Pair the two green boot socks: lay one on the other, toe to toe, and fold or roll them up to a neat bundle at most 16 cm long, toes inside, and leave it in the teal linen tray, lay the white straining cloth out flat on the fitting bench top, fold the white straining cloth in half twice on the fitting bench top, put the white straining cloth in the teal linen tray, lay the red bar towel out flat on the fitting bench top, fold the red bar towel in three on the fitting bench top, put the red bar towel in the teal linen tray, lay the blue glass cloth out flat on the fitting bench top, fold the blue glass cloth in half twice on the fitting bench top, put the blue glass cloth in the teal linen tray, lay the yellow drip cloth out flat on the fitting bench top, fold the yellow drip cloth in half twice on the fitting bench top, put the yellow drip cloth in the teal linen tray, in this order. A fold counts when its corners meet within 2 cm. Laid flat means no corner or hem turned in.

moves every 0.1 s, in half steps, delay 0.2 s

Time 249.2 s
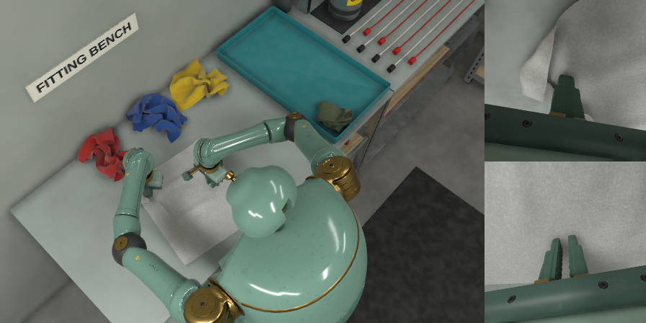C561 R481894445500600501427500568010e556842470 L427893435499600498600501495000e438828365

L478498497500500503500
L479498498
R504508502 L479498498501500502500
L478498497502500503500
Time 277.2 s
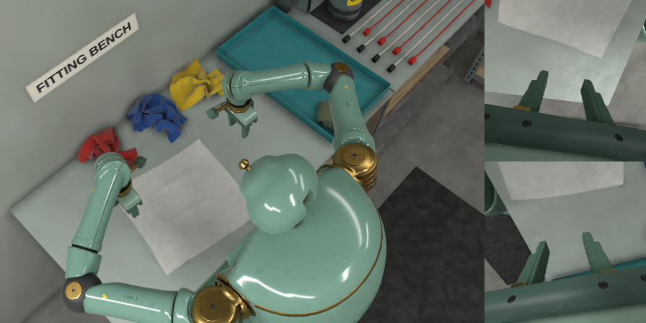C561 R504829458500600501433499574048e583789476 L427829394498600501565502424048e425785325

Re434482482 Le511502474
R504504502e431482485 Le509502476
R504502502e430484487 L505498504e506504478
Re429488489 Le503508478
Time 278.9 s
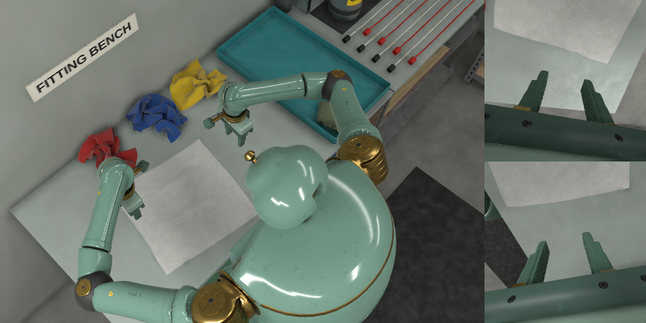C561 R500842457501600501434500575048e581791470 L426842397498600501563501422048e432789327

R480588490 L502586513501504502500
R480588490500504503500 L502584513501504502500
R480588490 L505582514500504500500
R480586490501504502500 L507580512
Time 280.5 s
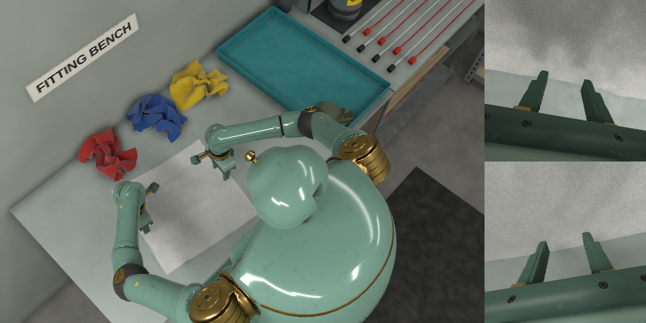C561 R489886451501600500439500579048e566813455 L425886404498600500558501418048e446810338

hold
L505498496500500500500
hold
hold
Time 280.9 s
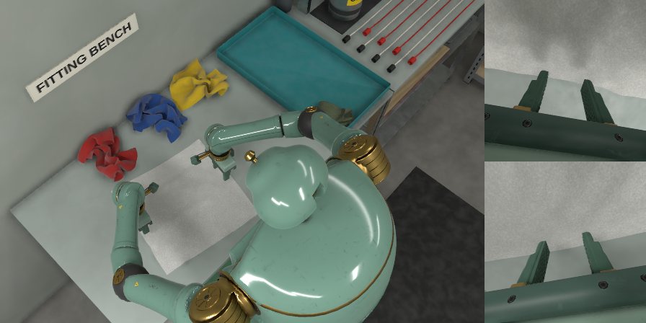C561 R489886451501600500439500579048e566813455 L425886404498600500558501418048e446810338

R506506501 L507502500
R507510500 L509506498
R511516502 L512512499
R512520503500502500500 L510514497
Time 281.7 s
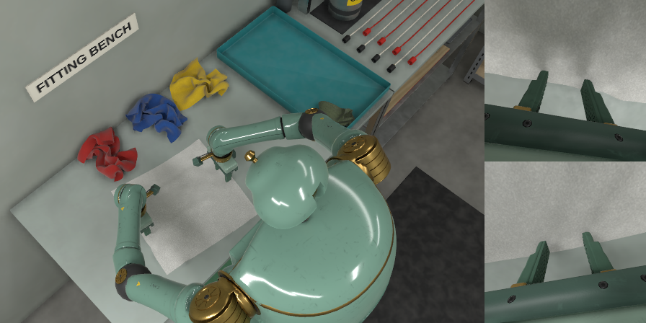C561 R490890452501600500440500580048e567814454 L426890404498600500558501418048e448811338

L506502498
R506504501
hold
hold
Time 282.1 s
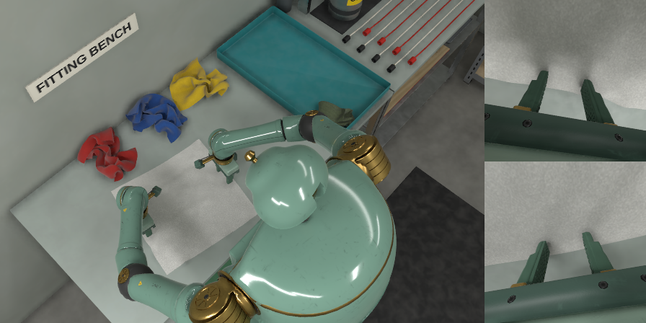C561 R491892452501600501440499580048e568815454 L426892404498600501558502419048e449812339

L506498498
R504506502 L506500498
R504508502 L506502498
R504508499 L508504497
R504508499 L508504497
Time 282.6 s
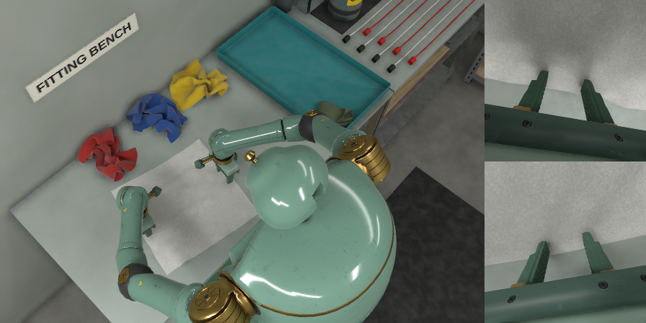C561 R492893452501600502440499580048e568815454 L426892404498600501558502419048e449812339

R504508499 L506504498
R503508500 L506504498
R503510500 L506504498
hold
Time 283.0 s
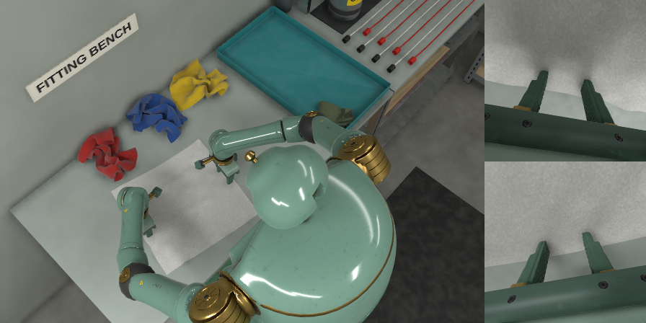C561 R492894452501600502440499580048e567816453 L426894404498600501558502419048e450813339

hold
R503508500498500501495 L506504498500500500495
hold
L506502495
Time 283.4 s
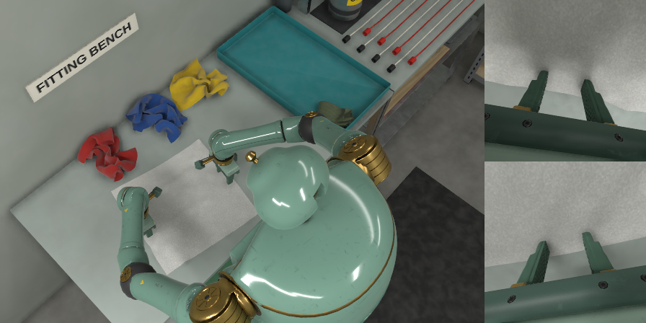C561 R492894452501600501440500580048e567816453 L426894404498600500558502419048e450813340

hold
R506508501500502500496 L505502496500500500497
L506504498
R506508501500500500496 L506504498498500501495
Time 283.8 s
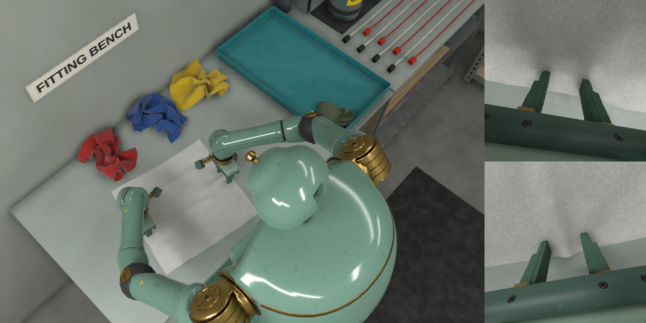C561 R491894452501600501439500580043e567816453 L426894404498600501558502419043e450813339

hold
R504508502500500500496 L506502495499500498496
hold
R506510501500500500496 L505504496500500500496
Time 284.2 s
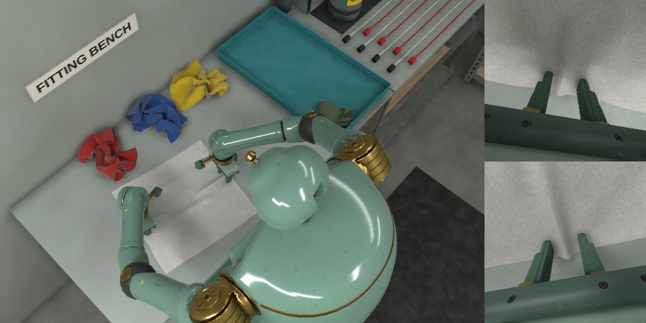C561 R492894452501600501440500580035e567816453 L426894405497600500558502419035e450813340

R506508501
R506508501500500500496 L506504495498500501496
hold
R506510501500500500495 L506502495499500498496
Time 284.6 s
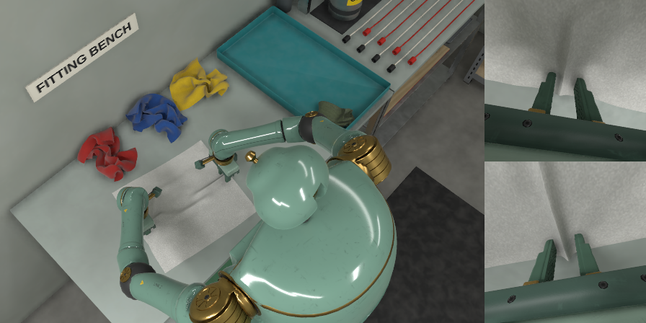C561 R492894452501600501440500580027e567816453 L426894405498600501558502419027e450813340

hold
R506508501500502500496 L505504496500500500496
hold
R506508501500500500496 L506504495498500501496
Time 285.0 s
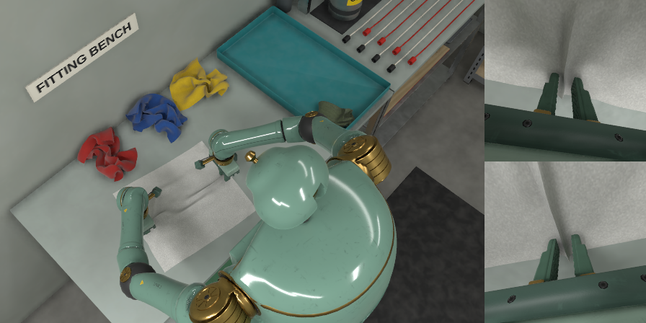C561 R492894452501600501439500580019e567816453 L426894404498600500558501419019e450813340

hold
R504510502500500500497 L505504496499500498497
hold
R506508501498500501497 L506502495498500501497
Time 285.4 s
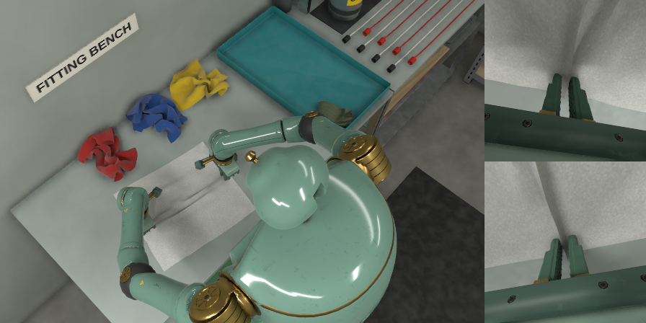C561 R492894452501600501440500580011e567816453 L426894404497600500558502419012e450813340

L506504495
hold
hold
R504510502
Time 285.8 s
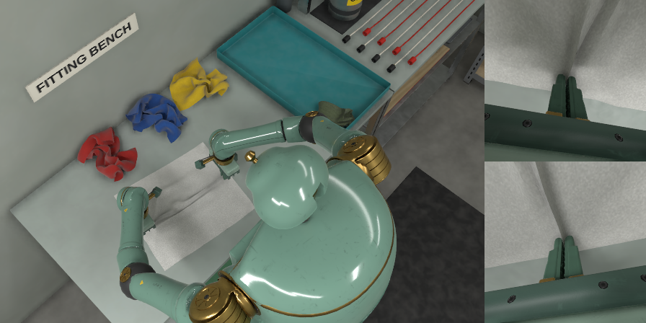C561 R492894452501600501440500580002e567816453 L426894404497600500558502419002e450813340

hold
hold
R506508501
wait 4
R506510501
hold
hold
hold
R506508501
hold
hold
R506510501
hold
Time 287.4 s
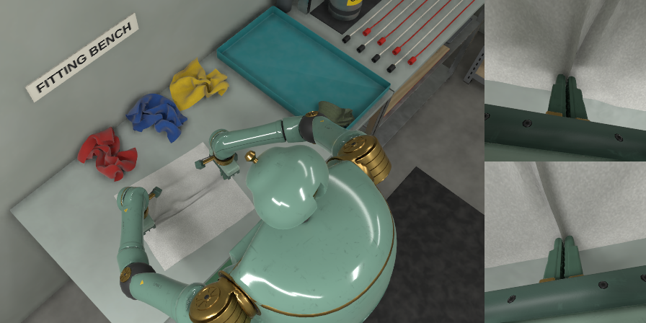C561 R492894452500600501440500580002e567816453 L426894404497600500558502419002e450813340

hold
R506508501
hold
hold
R506510501
hold
hold
R506508501
hold
hold
R506510501
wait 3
R506508501
hold
hold
R506510501
hold
hold
R506508501
hold
hold
R506510501
hold
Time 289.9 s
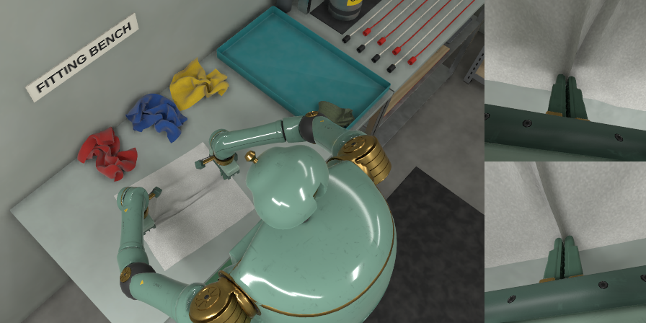C561 R492894452500600501440500580002e567816453 L426894404497600500558502419002e450813340

hold
hold
R506508501
hold
hold
R506510501
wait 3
R506508501
hold
hold
R506510501
hold
hold
R506502501 L505496496
R504492499 L505486496
R504476499 L504470499
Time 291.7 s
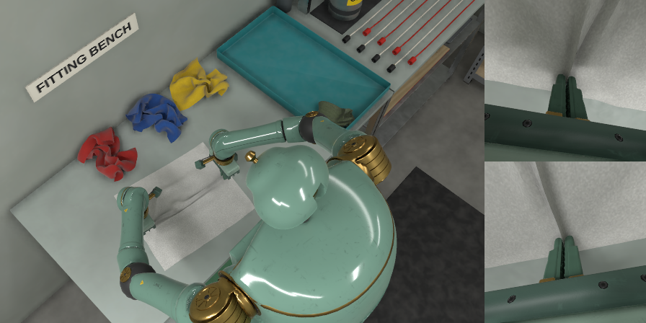C561 R492894452500600501440500580002e567816453 L426894404497600500558502419002e450813340

R506464501 L506460498
R506458501500500500500 L506454498
R504458502 L507450500499502498500
R502456503 L506448498
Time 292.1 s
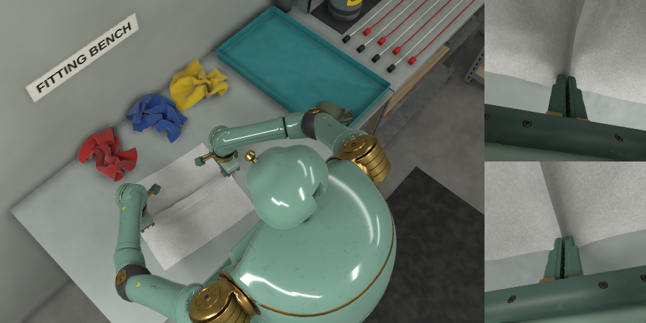C561 R492887452500600501440499580002e569814455 L426887404497600500558502419002e447811338

R502454503 L505448496
R506452501 L505446496
R507448500 L505444496
R508446501 L505444496
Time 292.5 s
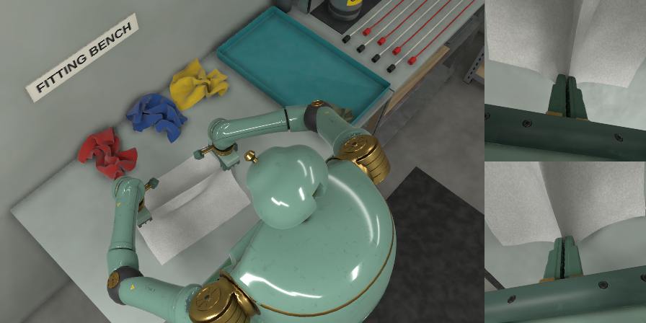C561 R492877452501600501439499580002e571810459 L426876404498600500558502418002e444808335

R508446501 L506442495
R512450499 L509442496
R513454498 L510446497
R513460498 L512452499
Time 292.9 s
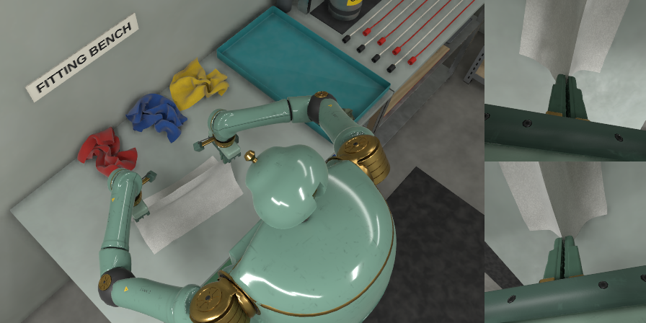C561 R493864452500600501439499580002e573805463 L426864403498600500558502418002e440803333

R510466500 L513460498
R510472497500498500500 L515468494500496500500
R514476492500494500500 L519474488500494500500
R520480490497492500500 L528476484500494500500
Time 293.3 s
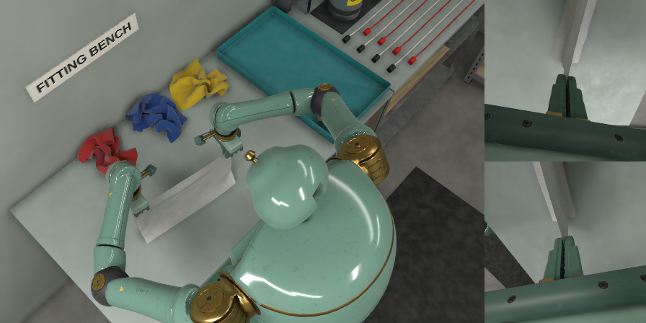C561 R494855451500600502439499579002e574800466 L428854403498600500558502419002e437798332

R523480490497492500500 L533476480497494500500
R524482489500494500500 L539478476497492500500
R528486487500494500500 L543478470499492498500
R531488484500494500500 L548480467499494498500
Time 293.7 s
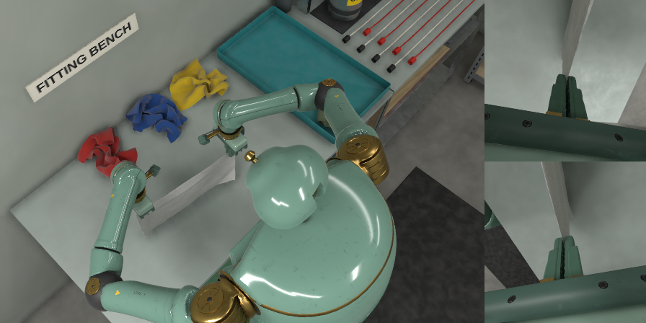C561 R498849449500600501435499576002e577797467 L433849399498600500562502421002e435796329

R535490484497494500500 L552484466497494500500
R535494486497494500500 L552488469498494501500
R530498487497494500500 L551494471499494498500
R524502489 L542498476499494498500
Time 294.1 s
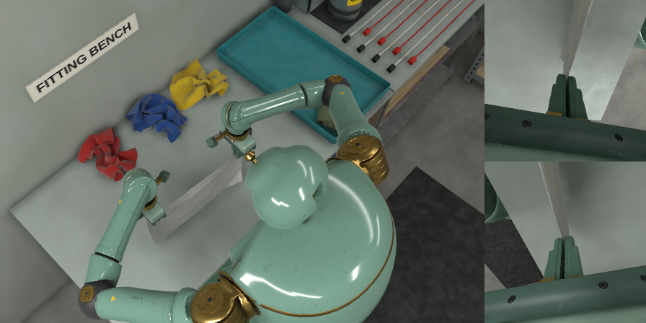C561 R504845445500600502432499573002e581794469 L442845391497600500566502425002e432793324

R518504491500498500500 L532500483
R512504496500498500500 L521500494
hold
R504506502
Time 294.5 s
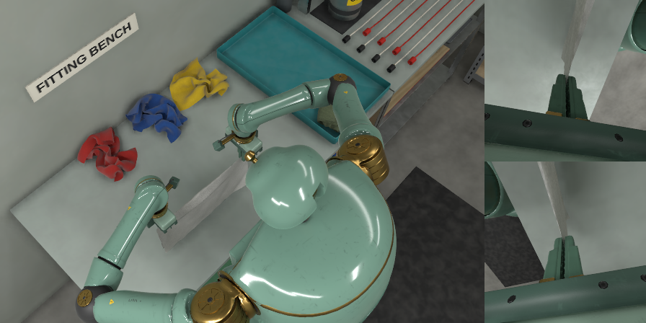C561 R508844442500600502429499571002e584793470 L448845386497600501568502427002e431792321

hold
hold
hold
L508500504
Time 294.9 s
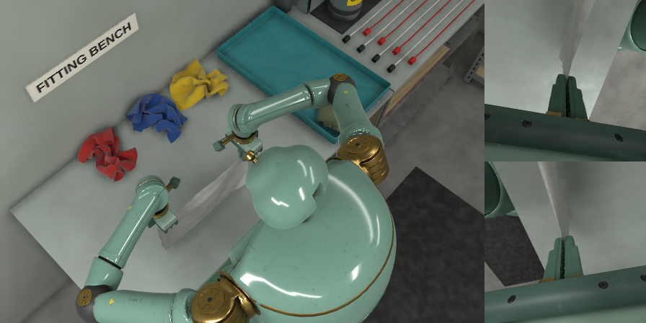C561 R508844442501600502429499571002e584793470 L449845386498600500568502427002e431792321

hold
R505506504 L508500504
hold
hold
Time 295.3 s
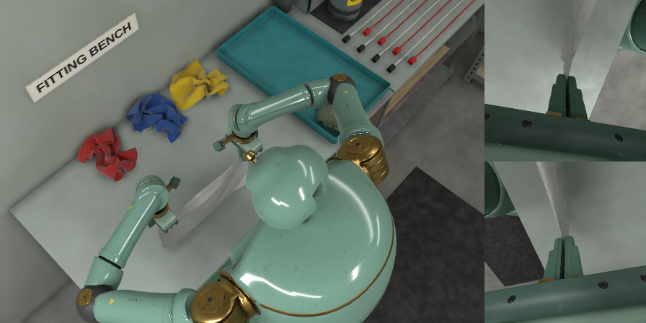C561 R508844442501600502429499571002e584793470 L449845386498600500568502427002e431792321

R504506502
hold
hold
R506506501 L508500501
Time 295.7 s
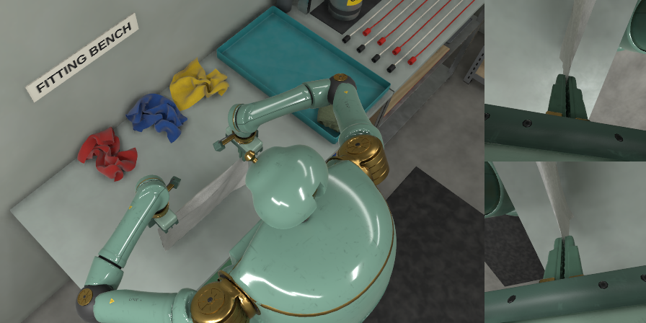C561 R508845442501600502429499571002e584793470 L449845386498600500568502427002e431792321

R511506494 L514500495
R517506490497500500500 L522500489499498498500
R527506482 L531500482
R532506476497498500500 L538500477496498498500
R538506471496498498500 L544500472
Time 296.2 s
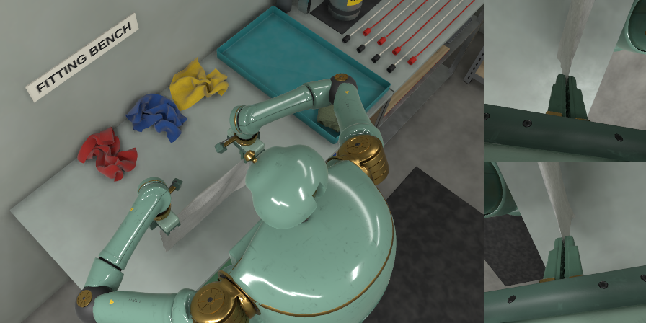C561 R510845440501600501429500571002e585793470 L451845384498600500569501427002e431792320

R540506470 L549500468498498497500
R540508467496498498500 L549502465496498495500
R539508468495498496500 L548500467495498496500
R538508471 L548500467495498496500
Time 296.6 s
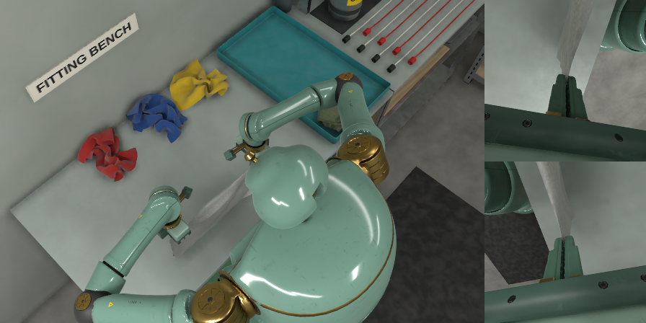C561 R517845433502600500428501570002e589793470 L459845377499600499570500428002e431792318

R538508471496498498500 L547502470
R538508471494498499500e444508495 L547504470498496497500
R540508473496500498500 L546502471496494495500
R540508473496500498500 L547502472494494495500
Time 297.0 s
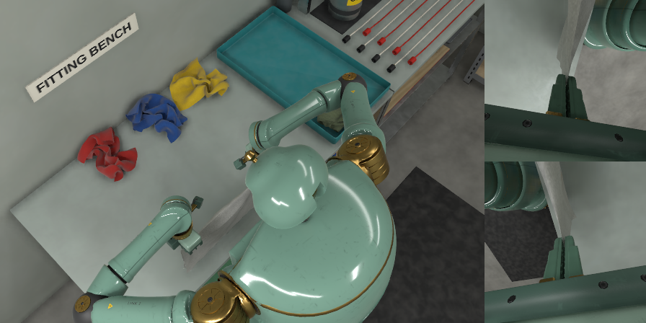C561 R524845426504600498427504568002e592793470 L467845369501600497570497429002e431792316

R540510473495498496500 L547504472
R542518469494498495500 L546510471494496495500e504514429
R543528468492500493500 L546518468492496493500
R538536474491502494500 L543528470492496493500
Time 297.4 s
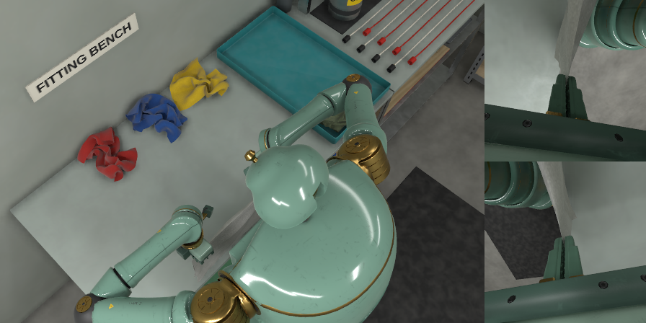C561 R532845420506600495427508568002e595793469 L475846362504600495571494430002e431793315

R528544484492502496500 L534534479492496493500
R517552492495500496500 L522544489494496495500
R509558498495500496500 L512550496495496496500
R507560502 L509554498495498496500
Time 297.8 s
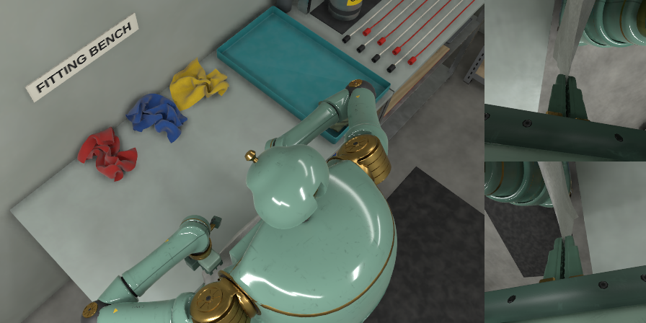C561 R538852414510599491428514568002e598797467 L482852356508599490571487430002e434798313

R505558504496500498500e438542484 L508552504
R500550507496500498500 L505546506498500497500
R496544511496500498500 L499540508496500495500
R486536518496502498500 L486532518
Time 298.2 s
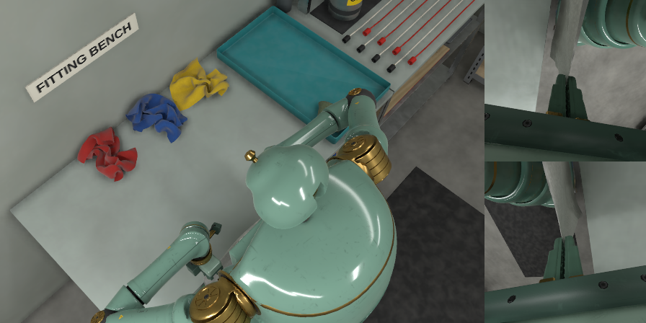C561 R538863414513598488428518567002e599803464 L482863356510599488570484431002e437805309

R476530525496502498500 L478524527496500498500
R467526532495500496500 L471522534495500496500
R463526538495500496500 L466522538496500495500
R466528538496500498500 L464522539496500495500
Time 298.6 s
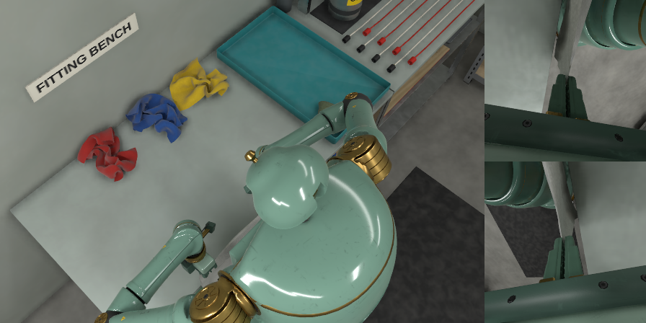C561 R534869418515598486428521567002e597806462 L477870360513598485570480431002e438808309

R469530536498500497500 L466520538496500495500
R470528533498500497500 L468520537
R468526531496500498500 L469520536497500500500
R471526532 L472522533496498498500
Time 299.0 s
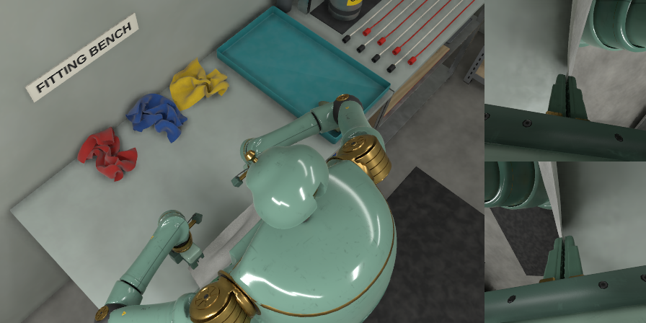C561 R525875425519597483429525566002e591807462 L468874368516597482569476432002e439808313

R471524532499502498500 L475524534498498497500
R470524533498502497500 L474524532498500497500
R468524534496500498500 L473524530
R471524534 L473522530499500498500
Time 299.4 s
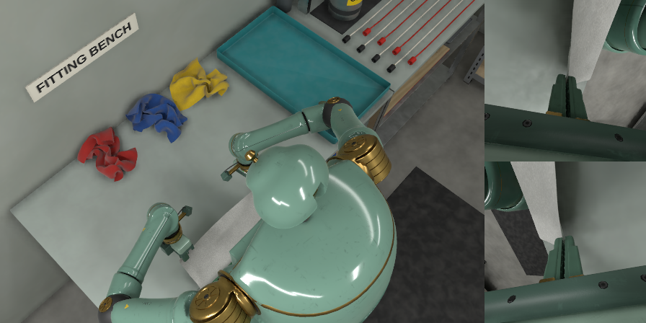C561 R518879432521596481430528565002e584809461 L461879375519596480569473433002e440809318

R471524534499500498500 L472520533496500498500
R471524532499500498500 L471518534
R470524530 L471518534
R467522530 L470516533
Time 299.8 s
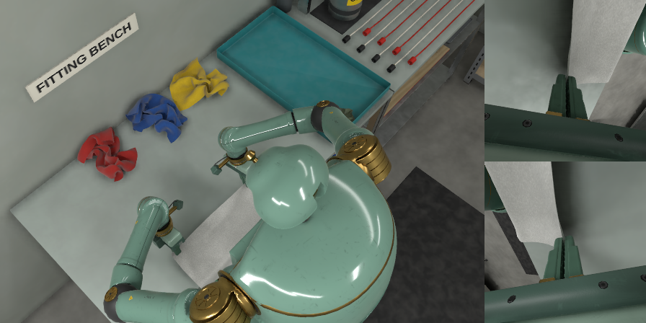C561 R511883439523595479430531565002e576811459 L454884382521595478568470433002e442810325

R467520532 L470514533
R468520534 L468516534
R470520533 L470516533
R474518529 L473512530
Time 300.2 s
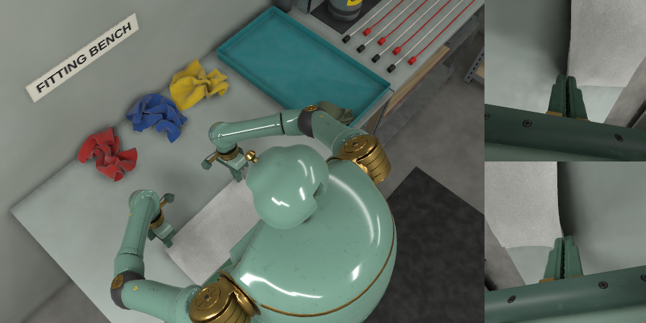C561 R503888446523595478430532564002e567812456 L447888389521595478568469433002e445810333

R481514524 L476510525
R486512518 L482506519
R491508512 L490504513
R498504504
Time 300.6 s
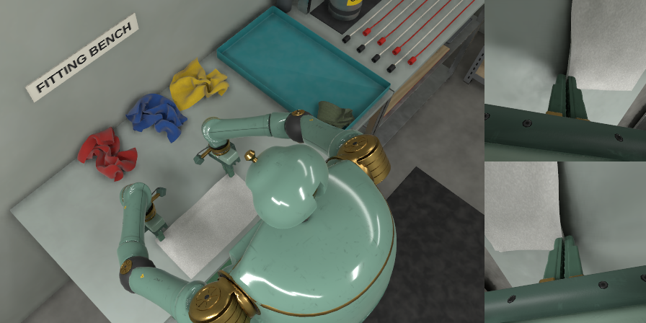C561 R496891452523595478430532564002e557812451 L440891395521595478568469433002e450810343

L504498499
hold
hold
hold
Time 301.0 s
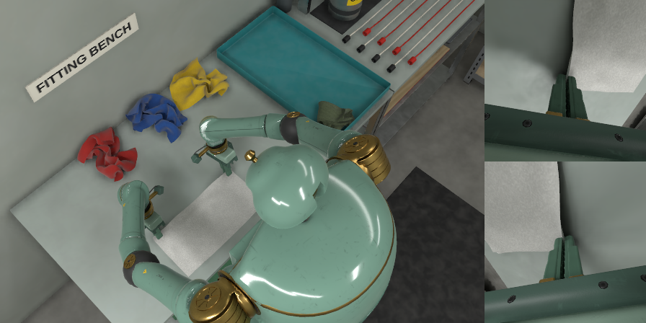C561 R495892454523595479430531564002e553811450 L439892397521595478568470433002e452810346

hold
R508498497 L505496494
R506496495 L502496493
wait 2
R507500500
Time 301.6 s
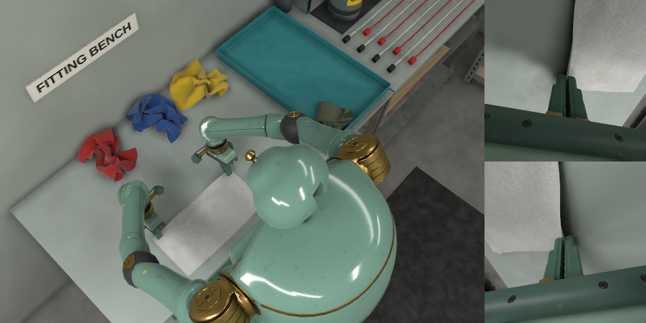C561 R495891453523595479430531565002e554811450 L438892397520595478568470433002e451810346

hold
R506500498501500502505 L506496495501500502505
R504498499502500503500 L505496496502500503500
R504498505504500505512 L502496499504500505511
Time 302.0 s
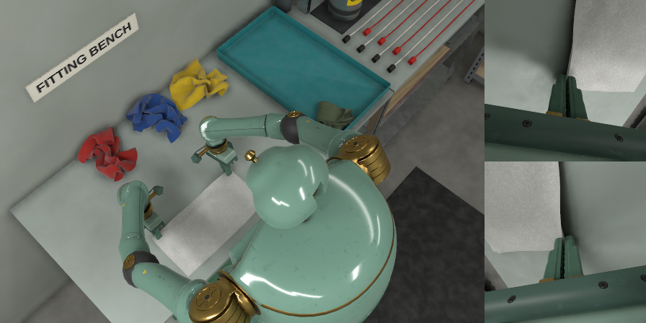C561 R495891454523595479430531565002e554811450 L438892397520595478568470433002e451810346

R502498509506500508500 L500496503508500507500
R500498510508500511510 L498496501509500508511
R499498508510500510500 L497494500508500511500
R500498507509500508506 L498494501507500510506
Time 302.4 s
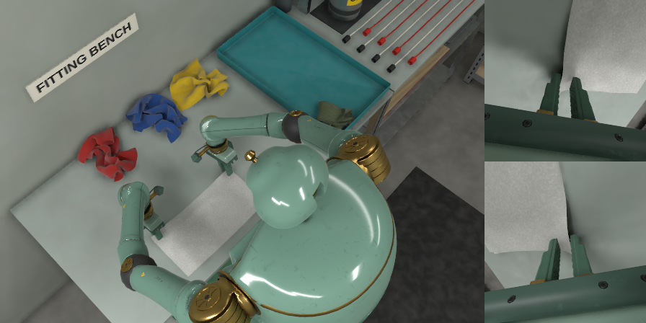C561 R494891455520596482429527565016e555811451 L437891397517597482569475432015e450810343

R499500506506500508500 L501494502506500505500
R502502506 L503496500505500504500
hold
R504500499501500502500
